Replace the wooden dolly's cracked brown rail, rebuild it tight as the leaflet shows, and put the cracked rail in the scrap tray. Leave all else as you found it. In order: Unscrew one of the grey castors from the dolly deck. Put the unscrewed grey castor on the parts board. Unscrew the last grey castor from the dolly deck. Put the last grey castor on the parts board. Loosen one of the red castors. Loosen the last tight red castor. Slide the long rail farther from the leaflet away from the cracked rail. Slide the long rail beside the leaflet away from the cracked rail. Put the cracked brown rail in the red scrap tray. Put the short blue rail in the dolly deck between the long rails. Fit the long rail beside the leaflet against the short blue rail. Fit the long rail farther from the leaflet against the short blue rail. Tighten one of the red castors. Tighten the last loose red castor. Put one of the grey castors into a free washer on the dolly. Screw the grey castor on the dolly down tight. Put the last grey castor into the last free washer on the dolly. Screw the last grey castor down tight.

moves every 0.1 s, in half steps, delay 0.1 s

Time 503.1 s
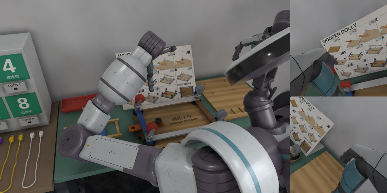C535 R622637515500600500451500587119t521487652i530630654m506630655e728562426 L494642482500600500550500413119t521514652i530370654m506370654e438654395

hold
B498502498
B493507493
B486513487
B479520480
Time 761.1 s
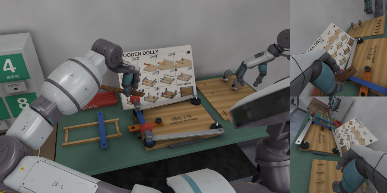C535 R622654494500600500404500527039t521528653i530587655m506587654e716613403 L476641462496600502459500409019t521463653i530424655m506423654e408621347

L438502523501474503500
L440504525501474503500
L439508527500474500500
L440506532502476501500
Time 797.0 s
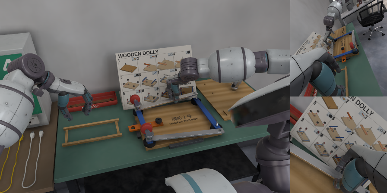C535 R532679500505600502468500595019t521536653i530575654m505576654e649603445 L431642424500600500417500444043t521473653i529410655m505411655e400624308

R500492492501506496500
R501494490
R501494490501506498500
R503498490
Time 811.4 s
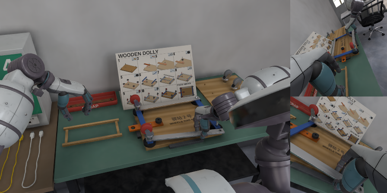C535 R556683439497600500485499599023t521534653i530577655m506578655e672602436 L431642424500600500417500444043t521473653i529410655m505411655e399624308

Rt502520494i500488495m500492497
Rt503528491i500483494m500490496
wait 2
R500498500
R500494500499500497500t502526492i500484494
R500492500499500496500
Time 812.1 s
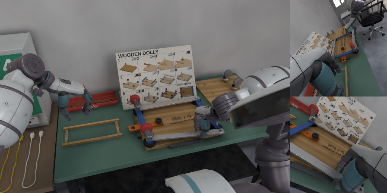C535 R556683439497600500485500599019t522536652i530576654m505576654e672602436 L431642424500600500417500444043t521473653i529410655m505411655e399624308

R498490499502500494500
R498490499502500494500
R497488501e487480500
R499488504499500496500 Le500502500
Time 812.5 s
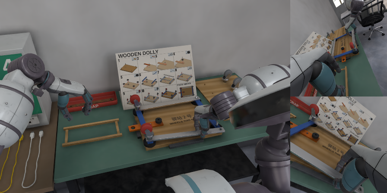C535 R556681439501600501485500599019t522537653i530576654m505576654e670600437 L431642424500600500417500444043t521473653i529410655m505411655e399624308

R498486506500498494500
R496488507500496492500
R495484511502494494500
R495488511501494496500
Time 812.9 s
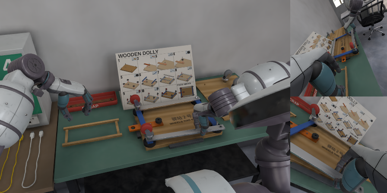C535 R555678441505600501483500599019t522537653i530576654m505576654e667596437 L431642424500600500417500444043t521473653i529410655m505411655e400624308

R497492510501496496500
R497494510501496498500
R499498510501494498500
R499498510500494500500
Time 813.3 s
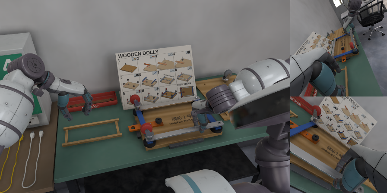C535 R555677443507600502480500598019t522536653i530576654m505576654e667596437 L431642424500600500417500444043t521473653i529410655m505411655e400624308

R500500508500496500500
R500500506500496500500
R500500506500496500500
R500500506
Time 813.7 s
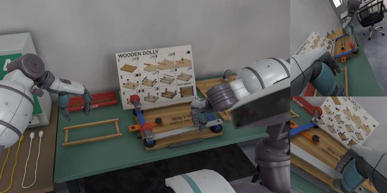C535 R555677444508600502476500597019t522537653i531576654m505576654e669596437 L431642424500600500417500444043t521473653i529410655m505411655e399624308

hold
hold
hold
R499498502499498502500
Re503494497
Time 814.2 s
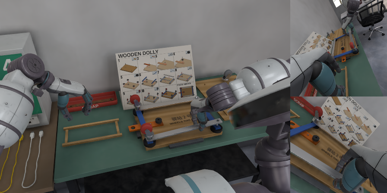C535 R554677445508600502475500597019t522537653i531576654m505576654e669597436 L431642424500600500417500444043t521473653i529410655m505411655e400624308

R501500503
R502500501
R503504499
R502502501499500502500
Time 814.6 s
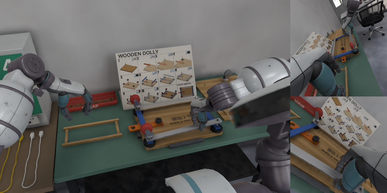C535 R554677445507600502475500597019t522537653i531576654m505576654e670596436 L431642424500600500417500444043t521473653i529410655m505411655e400624308

R502504501
R502504501499500502500
R502504501499500502500
R502502501
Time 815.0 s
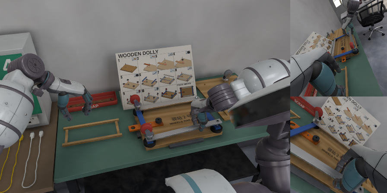C535 R555678445506600501475500597019t522537653i531576654m505576654e671597436 L431642424500600500417500444043t521473653i529410655m505411655e400624308

R502500501499500502500
R502500501
hold
hold
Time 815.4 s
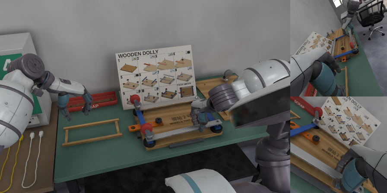C535 R555678445505600501475500597019t522537653i531576654m505576654e671598436 L431642424500600500417500444043t521473653i529410655m505411655e400624308

hold
R500500500
R500502500
R502502501499500502500
R502502501
hold
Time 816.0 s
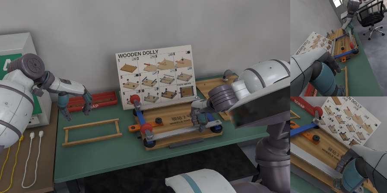C535 R555679445504600501475500597019t522536653i531576654m505576654e672598436 L431642424500600500417500444043t521473653i529410655m505411655e400624308

R500502500
R500502500
R502504501499500502500
hold
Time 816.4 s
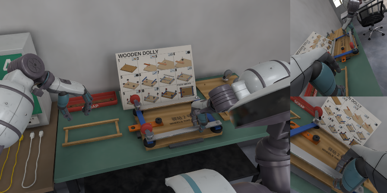C535 R555679445504600501475500597019t522536653i531576654m505576654e672599436 L431642424500600500417500444043t521473653i529410655m505411655e400624308

R503504499499500502500
R501504498499500502500
R500504500499500504500
R500504500
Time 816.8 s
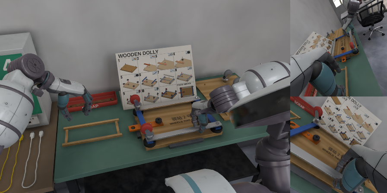C535 R555680445502600500475500597019t522536653i531576654m505576654e673600435 L431642424500600500417500444043t521473653i529410655m505411655e400624308

R500504500
R501504498499500502500
R500504500
R500502500499500502500
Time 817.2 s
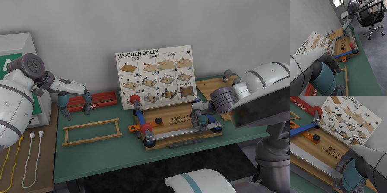C535 R555681445500600500475500597019t522536653i531576654m505576654e674601435 L431642424500600500417500444043t521473653i529410655m505411655e400624308

hold
R500502500
hold
hold
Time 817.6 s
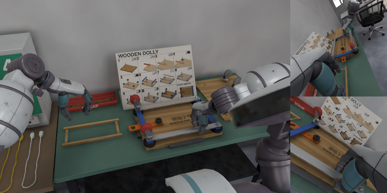C535 R555681445500600500475500597019t522536653i531576654m505576654e674601435 L431642424500600500417500444043t521473653i529410655m505411655e400624308

Rt501513496i499492497m501495498
Rt500499500i500499500m500499500
Ri500501500m500501500
hold
Rt500500499i500501500m500501500
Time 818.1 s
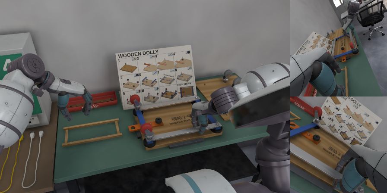C535 R555682445500600500475500597023t521534653i530577654m505578655e674602435 L431642424500600500417500444043t521473653i529410655m505411655e400624308

Rt500499500i500501500m500501500
Rt500496500i500505500m500506500
Rt500491501i500511500m500512500
Rt500491500i500511500m500512500
Rt500495500m500507500
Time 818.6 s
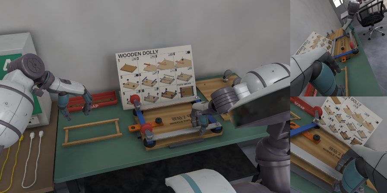C535 R555682445500600500475500597036t521529653i530585654m505586655e674602435 L431642424500600500417500444043t521473653i529410655m505411655e400624308

hold
Ri499501500
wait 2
R500496500
R500488500
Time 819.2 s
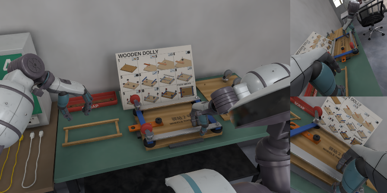C535 R555682445500600500475500597044t521525653i530590654m505590655e674602435 L431642424500600500417500444043t521473653i529410655m505411655e400624308

R500482500e501486496
R500480500
R500482500
R500482500
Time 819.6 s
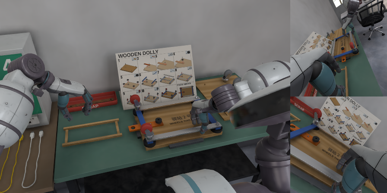C535 R555678445500600500475500597044t521525653i530590654m505590655e675599434 L431642424500600500417500444043t521473653i529410655m505411655e400624308

R500484500
hold
hold
hold
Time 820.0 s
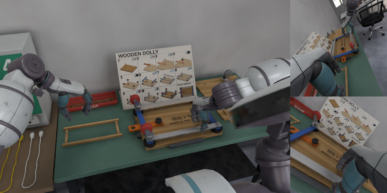C535 R555676445500600500475500597044t521525653i530590654m505590655e675598434 L431642424500600500417500444043t521473653i529410655m505411655e400624308

R497472501500494500500t500498501i500503501m500502500e509482492
R496444501500488500500t500495501i500506501m500506500
R494426500502482501500t500491500i500509500m500509500
R491432495500480500500t500490500i500510500m500511500e516468482
